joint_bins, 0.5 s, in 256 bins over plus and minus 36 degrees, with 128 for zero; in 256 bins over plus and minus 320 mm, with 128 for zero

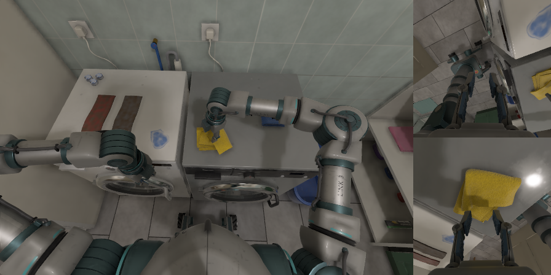R joints 110 20 -101 98 -79 76 -50, 490 -2 922, 5 10 -99, -82 -57 -10, 44. L joints 149 55 -120 144 119 -77 143, 282 200 991, 0 0 -100, 90 -43 0, 30. Torso joints 274. Base. Head 2 61. Camera 119 4 1559, 49 1 -87, 3 -100 0

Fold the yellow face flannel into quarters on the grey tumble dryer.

133 113 124 119 135 135 198 109 129 128 129 127 130 127 128 80 127 128 128 128 128 128
